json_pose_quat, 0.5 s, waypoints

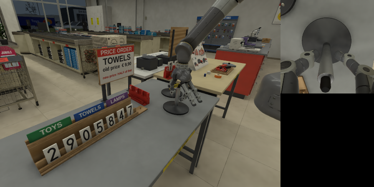R 600 -2 906, 0 0 -100, -97 -26 0, 32, tips 0 -29 176, 30 125 157, 0 26 178, -30 125 157. Base. Camera -7 539 1289, 82 -39 -43, -42 -91 2
{"arm": {"position": [0.600, -0.002, 0.906], "rotation": [0.000, 0.792, -0.610, 0.002], "gripper": 0.032, "thumb": [0.000, -0.029, 0.176], "index": [0.030, 0.125, 0.157], "middle": [0.000, 0.026, 0.178], "ring": [-0.030, 0.125, 0.157]}, "base": [0.000, 0.000, 0.000]}

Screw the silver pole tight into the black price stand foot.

{"arm": {"position": [0.600, -0.002, 0.907], "rotation": [0.000, 0.712, -0.702, 0.002], "gripper": 0.003, "thumb": [0.000, -0.008, 0.168], "index": [0.030, 0.118, 0.163], "middle": [0.000, -0.006, 0.165], "ring": [-0.030, 0.119, 0.162]}}
